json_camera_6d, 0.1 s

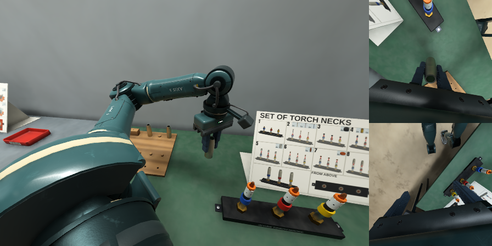R 326 155 30, 0 85 53, -64 -40 65, 110. L 83 75 413, -1 84 54, -87 26 -42, 28. Base. Head 50 32. Camera 488, 0 -85 -53
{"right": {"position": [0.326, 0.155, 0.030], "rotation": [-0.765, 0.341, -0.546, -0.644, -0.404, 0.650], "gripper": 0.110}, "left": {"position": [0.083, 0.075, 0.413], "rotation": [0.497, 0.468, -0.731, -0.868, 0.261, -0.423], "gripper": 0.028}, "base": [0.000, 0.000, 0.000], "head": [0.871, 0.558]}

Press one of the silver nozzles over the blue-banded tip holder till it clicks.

{"right": {"position": [0.326, 0.155, 0.030], "rotation": [-0.765, 0.341, -0.546, -0.644, -0.405, 0.649], "gripper": 0.110}, "left": {"position": [0.121, 0.083, 0.375], "rotation": [0.497, 0.465, -0.733, -0.868, 0.262, -0.422], "gripper": 0.016}, "base": [0.000, 0.000, 0.000], "head": [0.870, 0.558]}
